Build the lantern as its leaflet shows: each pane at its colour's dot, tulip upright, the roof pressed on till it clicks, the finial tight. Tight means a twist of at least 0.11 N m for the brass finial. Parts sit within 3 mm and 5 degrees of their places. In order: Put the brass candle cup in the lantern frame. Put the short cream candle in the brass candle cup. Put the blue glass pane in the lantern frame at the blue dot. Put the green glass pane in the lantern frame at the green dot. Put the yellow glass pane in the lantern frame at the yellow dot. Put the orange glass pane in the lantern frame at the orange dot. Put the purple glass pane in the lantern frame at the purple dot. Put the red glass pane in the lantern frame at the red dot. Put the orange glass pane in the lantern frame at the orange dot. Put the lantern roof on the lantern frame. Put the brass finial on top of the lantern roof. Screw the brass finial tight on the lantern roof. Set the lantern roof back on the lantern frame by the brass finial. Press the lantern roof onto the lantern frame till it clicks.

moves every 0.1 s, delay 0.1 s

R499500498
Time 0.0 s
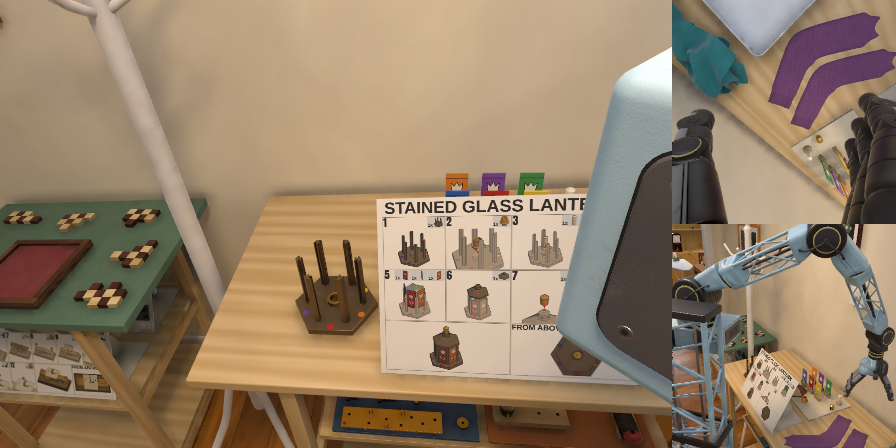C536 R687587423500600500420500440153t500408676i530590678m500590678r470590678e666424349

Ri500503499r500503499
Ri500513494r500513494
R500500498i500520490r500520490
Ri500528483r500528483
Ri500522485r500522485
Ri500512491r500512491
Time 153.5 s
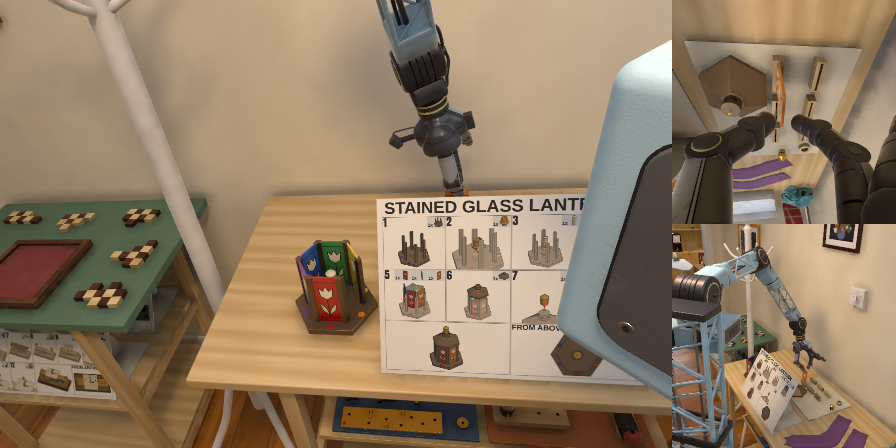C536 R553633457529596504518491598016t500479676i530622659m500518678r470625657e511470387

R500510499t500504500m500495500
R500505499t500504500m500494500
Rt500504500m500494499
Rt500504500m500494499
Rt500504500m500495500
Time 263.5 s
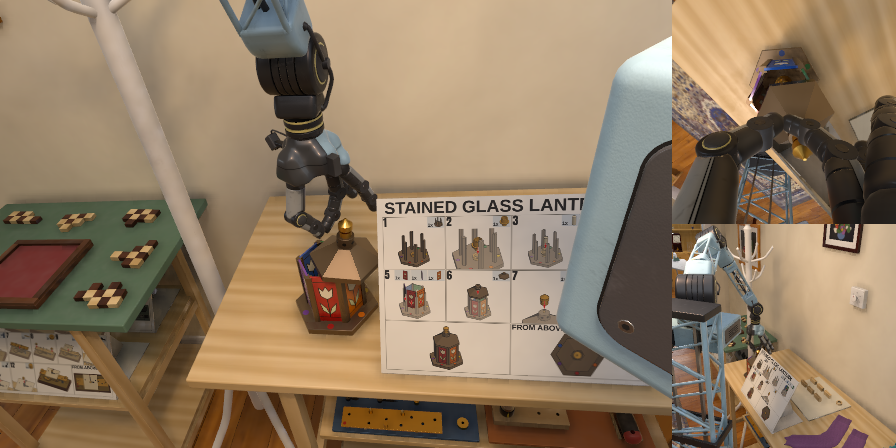C536 R484616410500600500576500565000t500489675i530606672m500506678r470600675e476448344

R499500498500524500500
R500501498500517500500e499511504
Rr500498501
Rr500497501
R500500498500500500500
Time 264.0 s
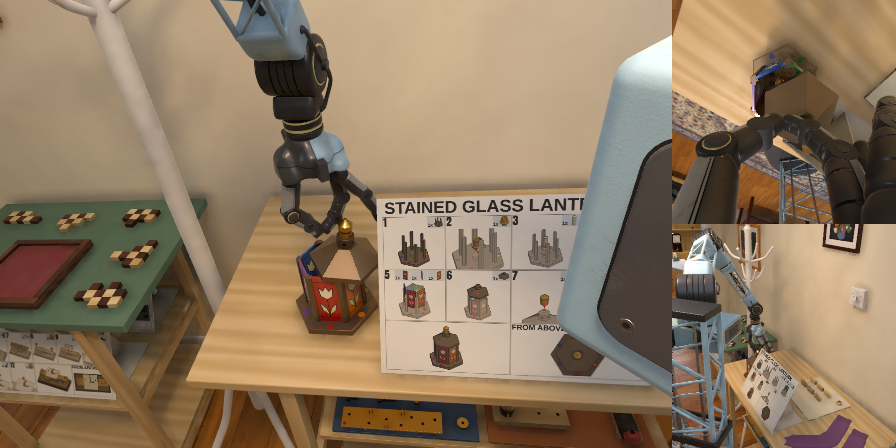C536 R483616410500600500592500540000t500489675i530607671m500506678r470598675e472451340

Rr500497501
R500500499
Rt500513494i500502498m500480489r500501500
Rt500502497i500505496m500493494r500511494
Rt500488500i500514489m500512499r500523486
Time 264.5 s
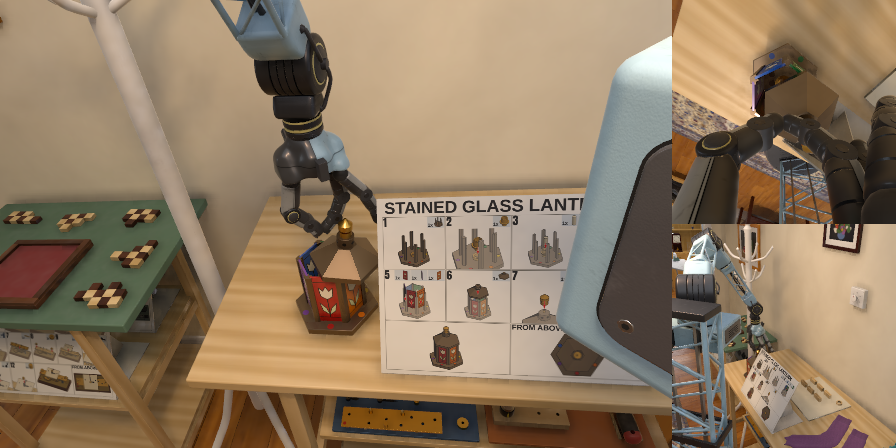C536 R483616410500600500592500540000t500489675i530606672m500506678r470596676e472451340

R500500499t500482501m500521501r500523485
Rt500483501m500520502r500518487
Ri500509493r500510492
Rt500495500
Ri500506495m500502500
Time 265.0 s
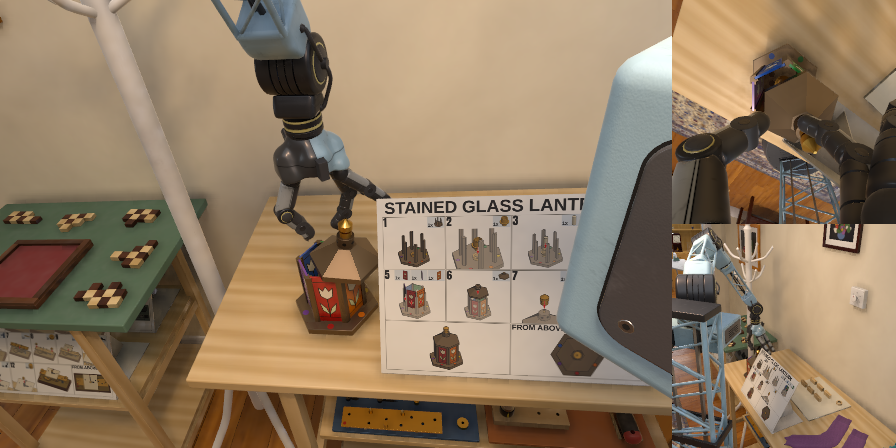C536 R484615410500600500592500540032t500471676i530616664m500527678r470623658e472451340

Ri500505496
Ri500505496
R500500498500496500500i500505496
R500501498500486500500i500503497
R500501499500474500500
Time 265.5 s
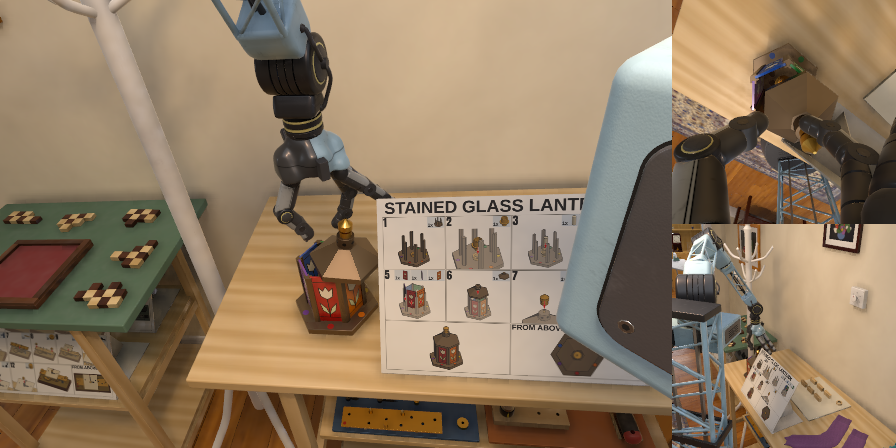C536 R484615410500600500590500544035t500470676i530623659m500528678r470624657e472451340

R499501499500462500500i500502498
R499500499500456500500e516496525
R499499499500453500500
R499500499500452500500e518496526
R499500499500451500500
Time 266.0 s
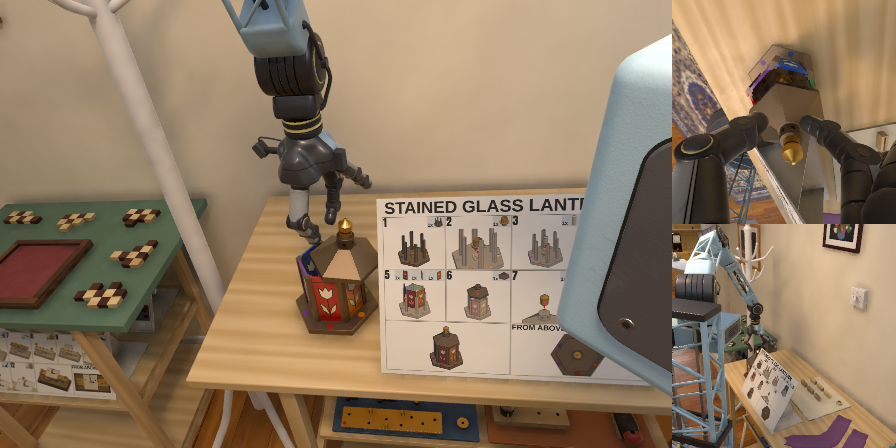C536 R483615410500600500539500592035t500470676i530625657m500528678r470624657e477446347

R499501498500449500500t500501500m500499500e521496528
R499500499500448501500m500497500
R500500498500449500500t500506499i500496503m500491498r500497503
R500499499500456500500t500502500i500500501m500498500r500500499e521498525
R499500498500465500500t500504500i500501499m500497500
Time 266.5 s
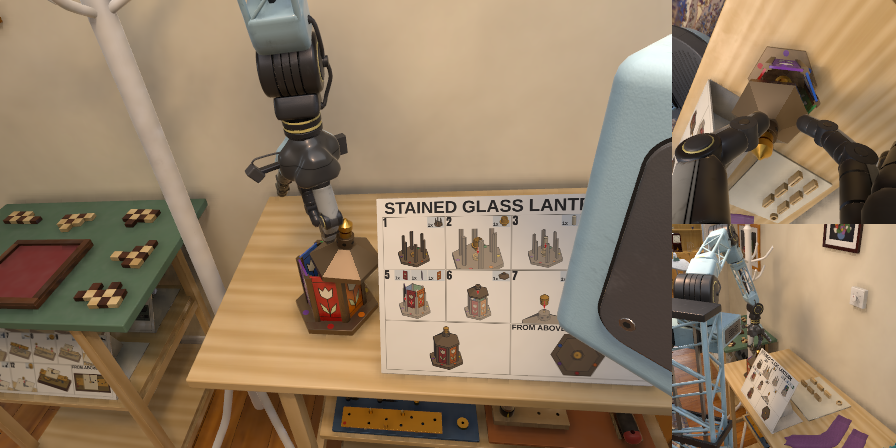C536 R483616411500600500452500588027t500473676i530623658m500523677r470624658e486441356

R499501498500478500500t500504501m500497501r500501499
Rt500504500
Rt500505500m500495500
Rt500505500m500495500
Rt500505500m500495500
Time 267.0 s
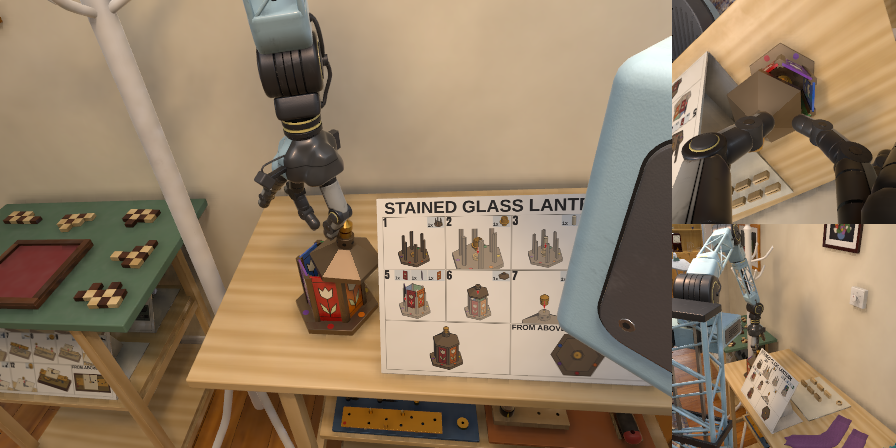C536 R483616411500600500431500572018t500478676i530625657m500519678r470622659e490440359

Rt500505500m500495500
Rt500505500m500495500
R499500498500504500500t500505500m500495500
R499500498500512500500t500505500m500495500
R500501498500521500500t500505500m500495500
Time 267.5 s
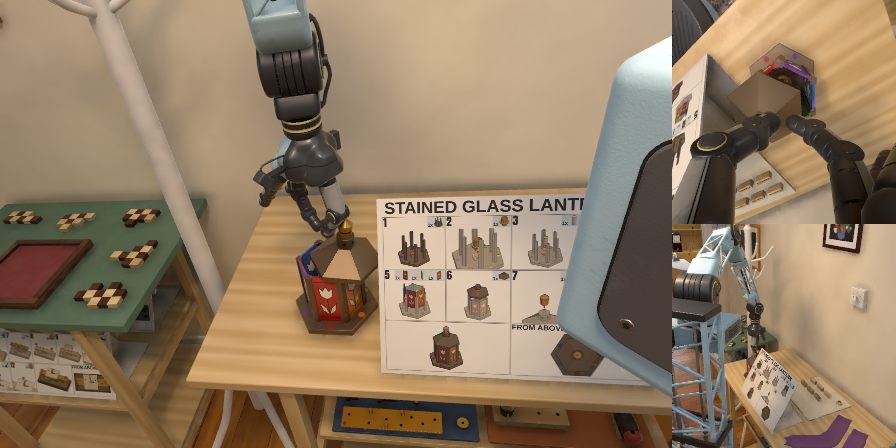C536 R483615411500600500434500575004t500485676i530625657m500511678r470623659e489440359

R500501498500526500500t500505500m500496500
R500501499500527500500t500501500m500497499e494510498
R499500499500527500500t500507497i500496503m500488495r500499500
R499500498500527500500t500513494i500493506m500480490r500496503
R500500499501528500500t500516493i500492506m500476488r500493506
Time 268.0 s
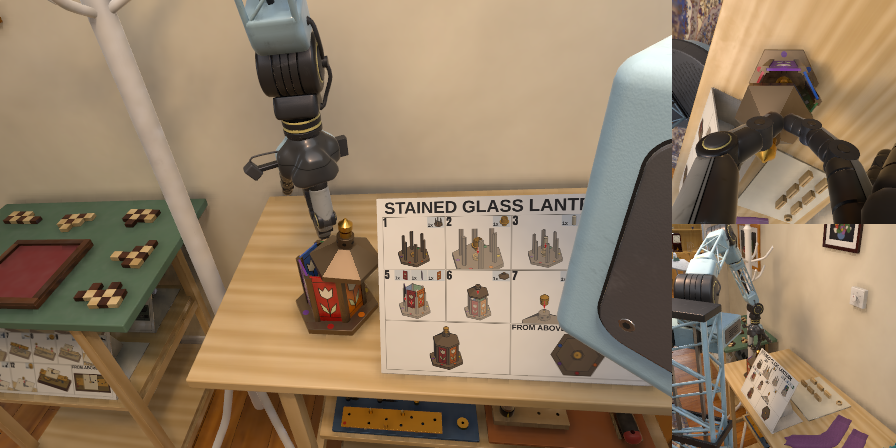C536 R483616411500600499474500596000t500488676i530622658m500507678r470620661e485442355

R500500498501527500500t500515493i500492506m500477488r500494505
R501500499500527500500i500492506r500495504
R500501498500527500500i500492505r500495503
R500501499500528500500i500492505r500496503e494513498
R499501499500527500500i500492505
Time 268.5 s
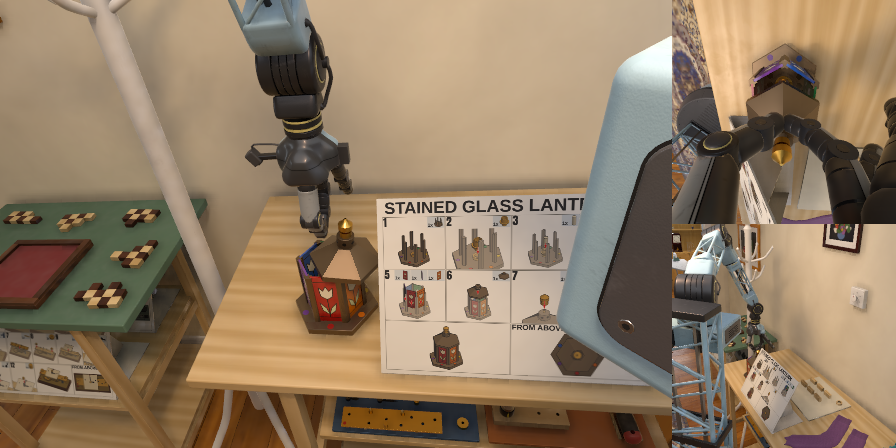C536 R483616411500600500522500597000t500490675i530610668m500507678r470608670e480444350

R499500499501527500500i500492504r500501499
R500500498501527500500i500492504
R501501498500527500500i500493504
R501501498500527500500
R501501498500527500500i500496503e495514499
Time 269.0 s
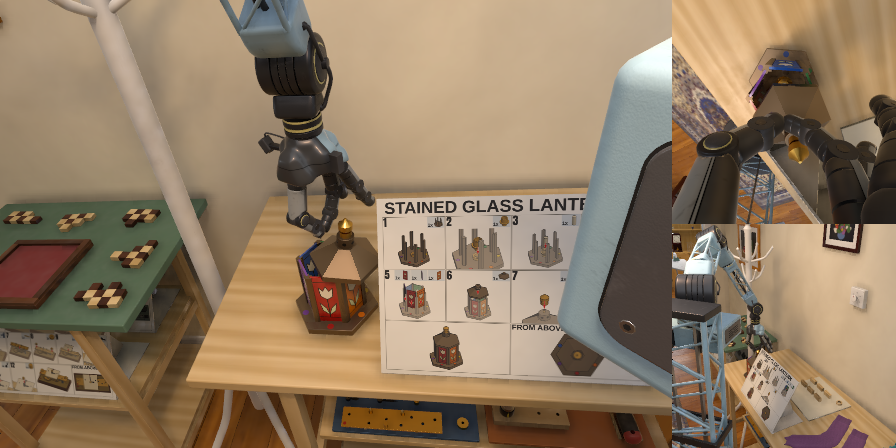C536 R483616410500600500566500575000t500490675i530599674m500507678r470603673e476448345

R499500498500527500500i500496502
R499501498500526500500
R500501499501521500500
R500501499501512500500
R500500498
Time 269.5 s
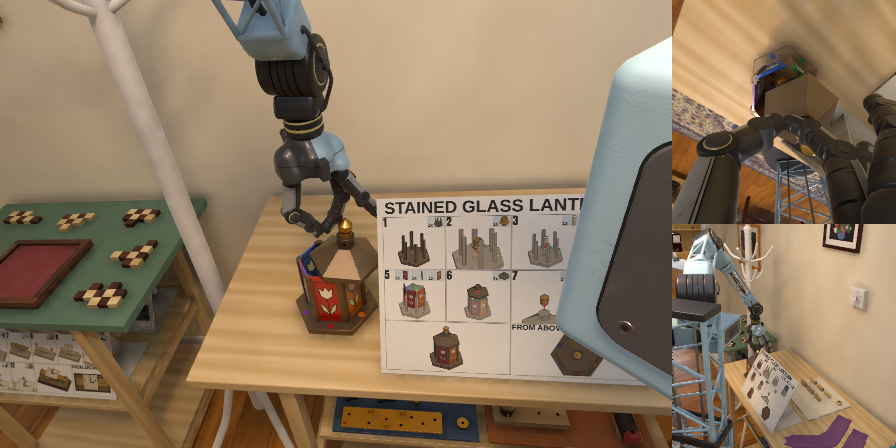C536 R484616411500600500591500541000t500490675i530594676m500507678r470603674e472451340

hold
hold
hold
Rt500508495i500506497m500485491
R499500499t500494499i500519490m500503498r500514490
Rt500483500i500520489m500518500r500521484
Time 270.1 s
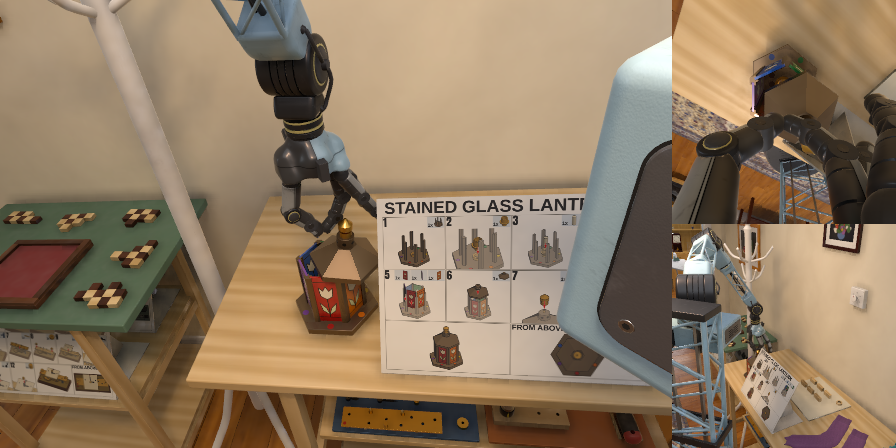C536 R483616410500600500592500540000t500489675i530597675m500507677r470603674e472451340

Rt500481501i500520487m500521501
Rt500485501i500513490r500513490
R500500498i500510492
Rr500508493
Rr500505496
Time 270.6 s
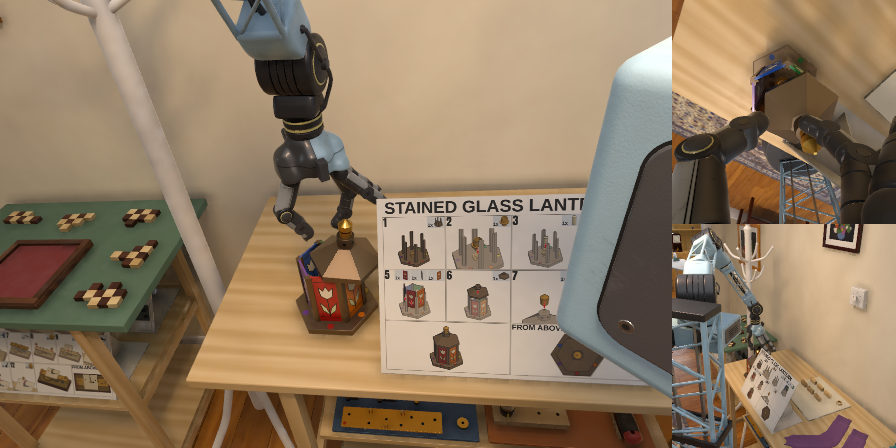C536 R483616410500600500592500540034t500470676i530623659m500527678r470621660e472451340

hold
R500501499500499500500
R500501499500491500500
R500501498500480500500
R499500499500468500500
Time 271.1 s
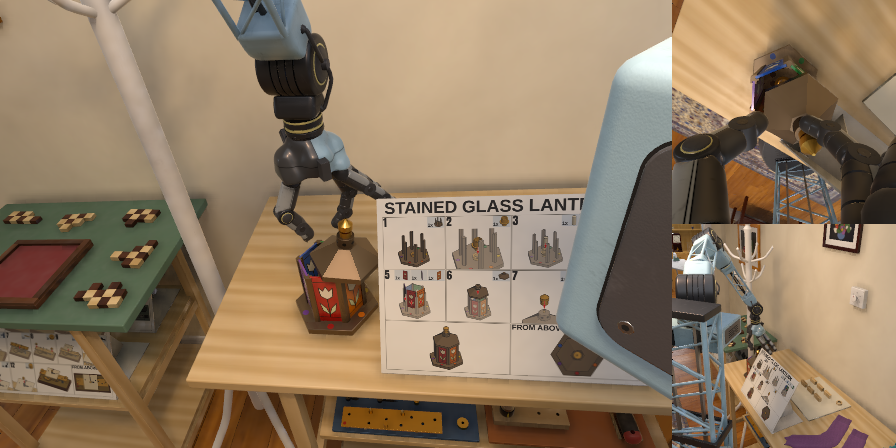C536 R483616410500600500588500548035t500470676i530625657m500528678r470625657e473451341

R499500499500459500500e513499522
R499500499500454500500
R499500498500452500500
R500500499500452500500
R500500499500451500500
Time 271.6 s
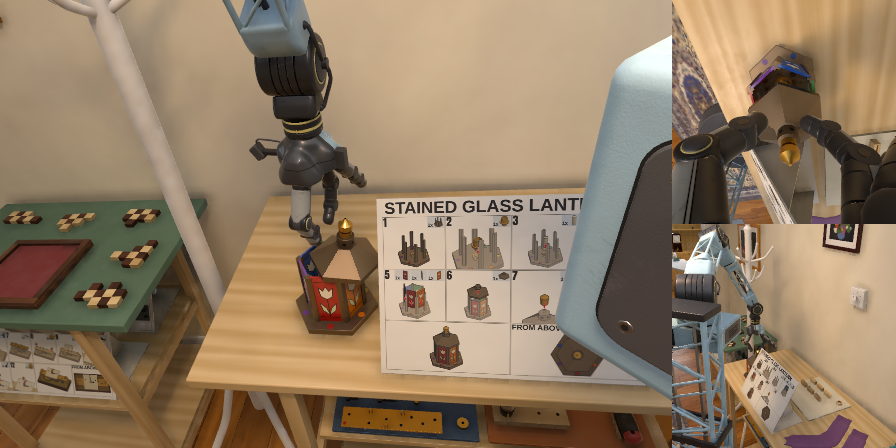C536 R483616411500600500531500595035t500470676i530625657m500528678r470625657e478446347

R499500499500451500500t500502500m500498500e520496526
R498500498500450500500i500499501m500497499r500499501
R499501497500451500500t500506498i500496503m500490497r500495504
R499500498500459500500t500502500i500500499m500498500r500499500
R500500499500470500500t500504500i500501499m500498501r500501499
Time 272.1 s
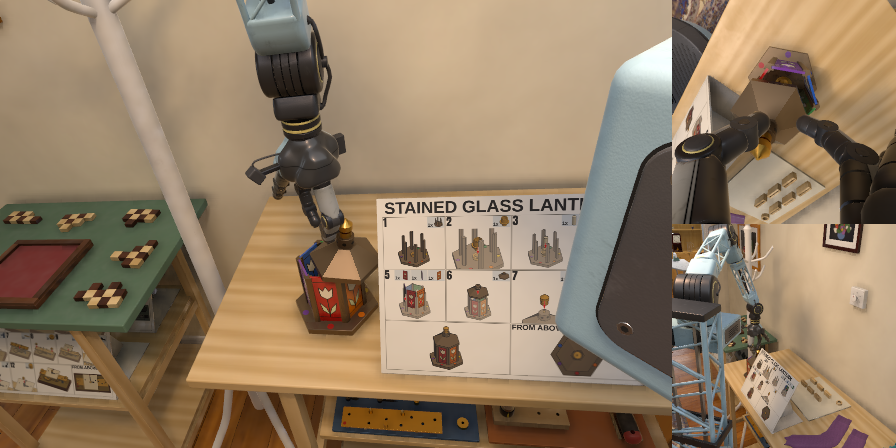C536 R483616411500600500447500585026t500473675i530622659m500522676r470622659e486441356

R499500498500484500500t500503501m500499502
Rt500503501m500497501
Rt500504500m500496500
Rt500505500m500495500
R500501499500500500500t500505500m500495500
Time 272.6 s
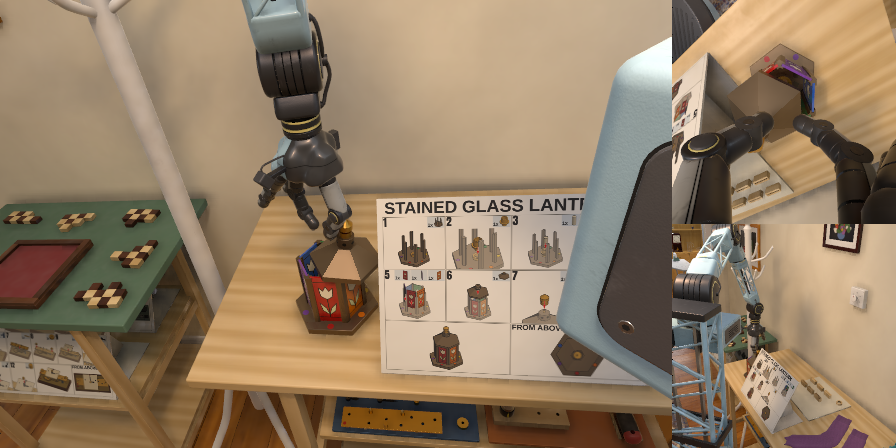C536 R483615411500600500431500572020t500477676i530625657m500520678r470625657e489440359

Rt500505500m500495500
Rt500505500m500495500
R499500498500507500500t500505500m500495500
R499500498500517500500t500505500m500495500
R499501498500524500500t500505500m500495500e495510499
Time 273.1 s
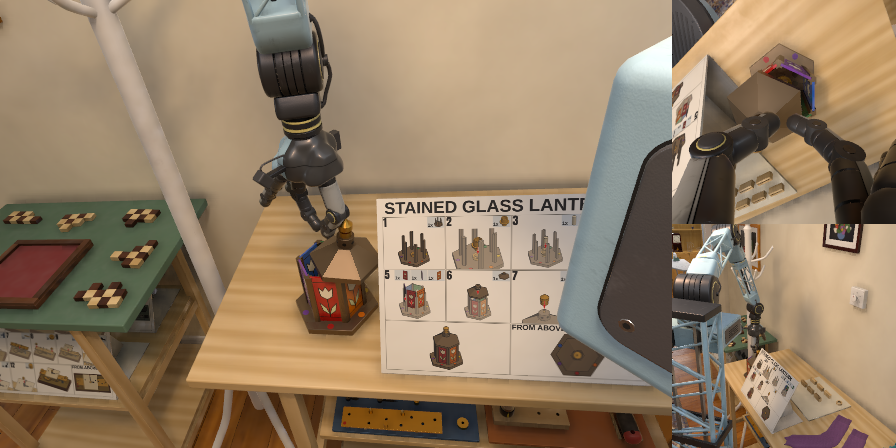C536 R483616411500600500435500576005t500484676i530625657m500513678r470625657e489440359

R500501499501527500500t500505500m500495500
R500500499501527500500t500505500
R500500499500527500500t500503499m500494498r500499501
R500500499500527500500t500509496i500495504m500485493r500494505
R500500499500528500500t500514493i500493506m500477488r500493506
